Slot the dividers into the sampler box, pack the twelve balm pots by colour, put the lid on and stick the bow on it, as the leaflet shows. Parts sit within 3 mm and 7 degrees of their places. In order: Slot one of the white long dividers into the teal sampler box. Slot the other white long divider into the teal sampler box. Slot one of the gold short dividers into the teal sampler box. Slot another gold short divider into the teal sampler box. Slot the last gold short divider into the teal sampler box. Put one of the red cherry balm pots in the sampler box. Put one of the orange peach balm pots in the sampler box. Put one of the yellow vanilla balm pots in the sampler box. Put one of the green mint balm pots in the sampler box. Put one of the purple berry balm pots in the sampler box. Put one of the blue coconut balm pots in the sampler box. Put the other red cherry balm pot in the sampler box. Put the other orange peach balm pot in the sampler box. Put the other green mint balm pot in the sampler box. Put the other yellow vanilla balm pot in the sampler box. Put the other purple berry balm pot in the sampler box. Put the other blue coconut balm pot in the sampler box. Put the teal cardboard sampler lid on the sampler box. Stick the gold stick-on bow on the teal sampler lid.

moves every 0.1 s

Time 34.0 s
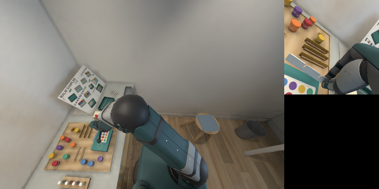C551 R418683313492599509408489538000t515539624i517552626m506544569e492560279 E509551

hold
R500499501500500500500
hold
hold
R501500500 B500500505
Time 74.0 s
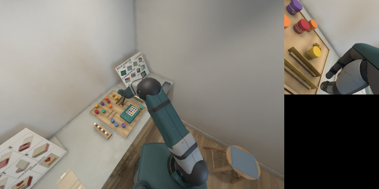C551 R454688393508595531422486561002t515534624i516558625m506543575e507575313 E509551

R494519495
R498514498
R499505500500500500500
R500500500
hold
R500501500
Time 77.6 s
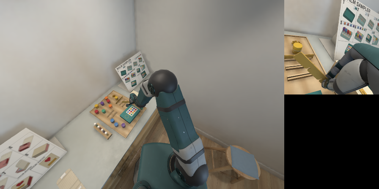C551 R474683374465593510488484598000t515539624i517551626m506543569e518561307 E509551

R517501486495513512500
R517501486495513512500
R518501487494513512500t501506499i500496499m500500499
R518501487494513512500
R516503487495513511500
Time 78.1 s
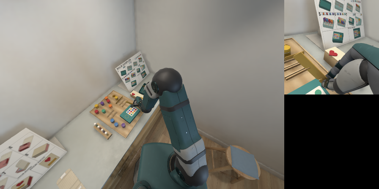C551 R482683367448584512514494599000t515539625i517551626m506543568e521559307 E509551

R511512490496509508500
R507519495498505505500
R503515499
R501506500
hold
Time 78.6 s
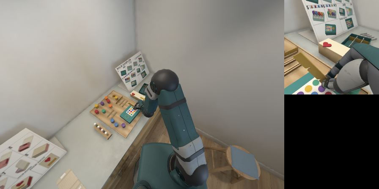C551 R485689364442580515523499597000t515539625i517551626m506543568e520563310 E509551

hold
R499503501497503503500
R498506501496506506500
R493508501497506509500
R489508502500505510500
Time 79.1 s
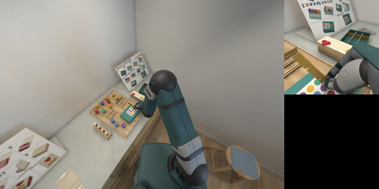C551 R484690365437576515528504596000t515539625i517551626m506543568e519565312 E509551

R489510502501504510500
R491510501501504509500
R495506500
R499501500
R500490501
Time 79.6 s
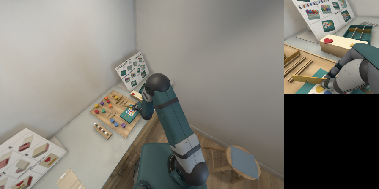C551 R480693365430568520533507594000t515539625i517551626m506543568e516571315 E509551

R501480501
R502474502
R505476507500501500500
R514486522500504499500
R523495538500506497500
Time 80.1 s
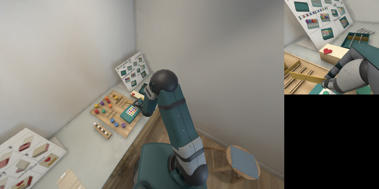C551 R483683370431569522535506593000t515539625i517551626m506543568e520563310 E509551

R529499547499507496500
R531499548499507496500
R532498548499507496500
R533499549499507496500
R534499550499506496500
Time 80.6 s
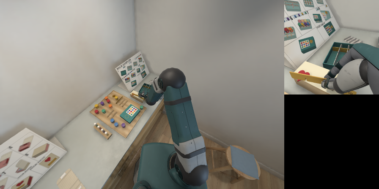C551 R497683394438574528546505588000t515539625i517551626m506543568e529566316 E509551

R534499550499506496500
R534499549499505496500
R533500549499505496500
R533502549499504497500
R531504545499504497500
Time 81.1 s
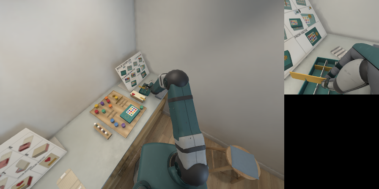C551 R513684419445578531554505584000t515539625i517551626m506543568e537574324 E509551

R522514530
R512523513500501499500
R505521503
R502511500
R502505499
